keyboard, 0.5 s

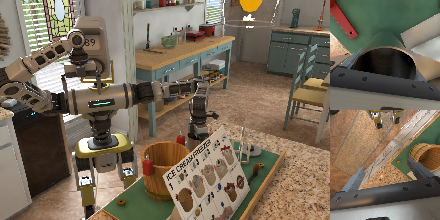R -318 398 1043, 0 100 0, 94 0 33, 110. L 147 685 1122, 0 100 0, 20 0 -98, 100. Base. Camera 824, 0 41 91, 100 0 0

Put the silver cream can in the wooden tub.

L> r12 x10
